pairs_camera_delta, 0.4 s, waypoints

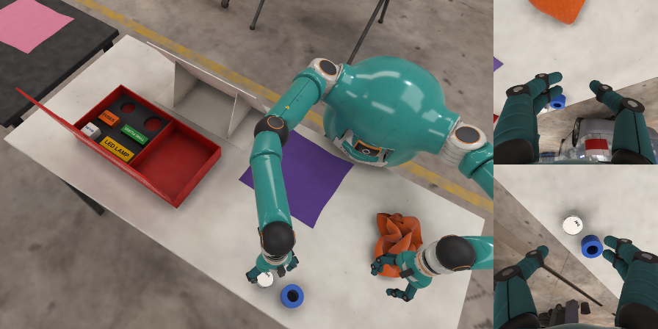R 65 288 876, 0 56 83, 91 -34 23, 83, tips 0 -51 145, 12 50 146, -12 50 146. L 372 313 880, -31 53 79, 41 82 -40, 41, tips 0 30 146, 12 -28 146, -12 -28 146. Base. Camera 1041, 6 -47 -88

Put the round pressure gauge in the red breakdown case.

R: position x=-4 y=+17 z=+16 rotation rx=-0.5 ry=-0.4 rz=+0.2 grip=+1 thumb thumb_x=+0 thumb_y=-1 thumb_z=+0 index index_x=+0 index_y=+0 index_z=+0 middle middle_x=+0 middle_y=+0 middle_z=+0 | L: position x=+0 y=+0 z=+0 rotation rx=-0.2 ry=-0.1 rz=+0.0 | base forward=+0 left=-1 turn_left=+0.0
